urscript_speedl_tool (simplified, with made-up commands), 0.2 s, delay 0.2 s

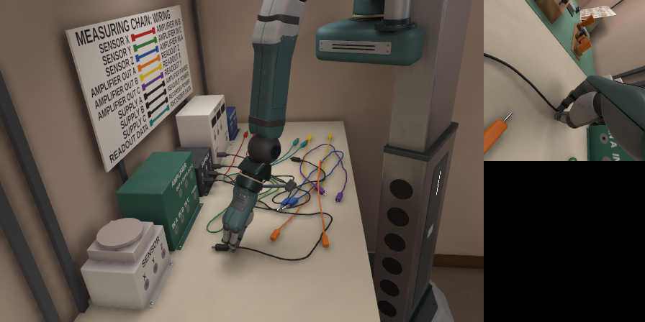R -67 549 680, -21 97 12, -49 0 -87, 0, tips 16 41 124, 18 55 125, 7 45 63. Base. Camera 567, -4 44 90, 100 9 0

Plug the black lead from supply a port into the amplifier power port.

speedl(in_tool([0.000, 0.000, 0.000, 0.00, 0.00, 0.00]), a=5)
rq_move(217)
set_thumb([-0.001, -0.053, 0.002])
set_index([-0.008, 0.060, 0.007])
set_middle([-0.005, -0.003, 0.019])
set_base([0.000, 0.000, 0.00])
